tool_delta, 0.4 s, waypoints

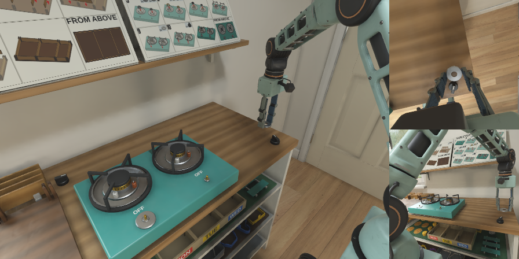R 277 446 767, 0 100 0, 77 0 64, 46. Base. Camera 1291, -1 53 85, 100 2 0

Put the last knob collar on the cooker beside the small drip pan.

R471360480500500500490 B500500500
